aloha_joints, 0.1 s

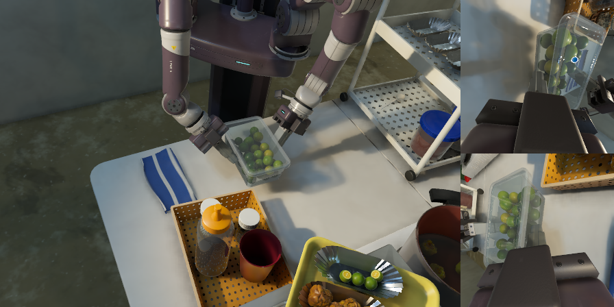R joints -24 62 -7 108 -82 -44 63, 427 142 81, -1 75 -67, 76 -43 -49, 0. L joints 35 30 29 135 -51 -44 51, 340 239 79, 51 -30 -81, 49 -67 56, 0. Torso joints 659. Camera 1142 304 907, -65 -15 -74, -33 94 9
[0.611, 0.524, 0.512, 2.355, -0.881, -0.767, 0.898, 0.00, -0.419, 1.080, -0.119, 1.885, -1.440, -0.762, 1.106, 0.00, 0.659]

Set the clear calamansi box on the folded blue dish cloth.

[0.375, 0.524, 0.531, 2.342, -0.714, -0.832, 0.975, 0.00, -0.316, 1.104, -0.119, 1.846, -1.574, -0.816, 1.130, 0.00, 0.659]
